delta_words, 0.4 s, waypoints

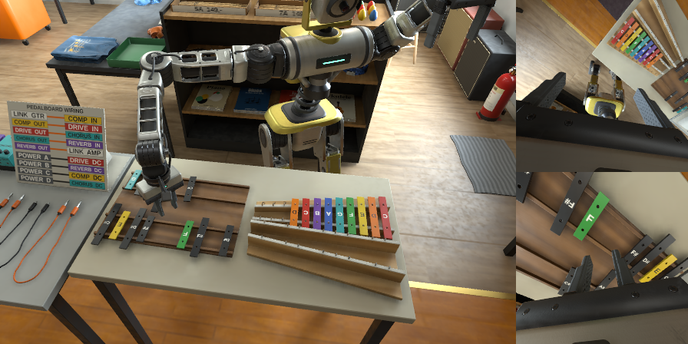R -263 747 612, 0 100 0, -76 0 -65, 32. L 437 314 750, 0 100 0, -94 0 -34, 110. Base. Camera 852, 0 70 71, 100 0 0

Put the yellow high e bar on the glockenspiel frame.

R left 78 down 1 away 1 cw 33 L right 0 B500500500
